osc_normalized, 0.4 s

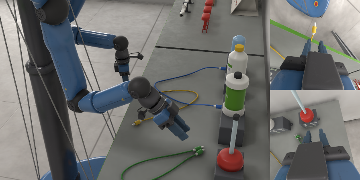R 558 -342 1054, 68 -1 -73, -1 -100 0, 30. L 199 201 865, 6 3 -100, -31 95 1, 28. Base. Camera 663 -1346 1909, -22 80 -56, 97 24 -3

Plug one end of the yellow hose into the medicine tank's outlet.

[0.000, 0.000, 0.000, 0.000, 0.000, 0.000, 0.35, 0.000, 0.000, 0.000, 0.000, 0.000, 0.000, 0.40, 0.000, -0.094, 0.000]
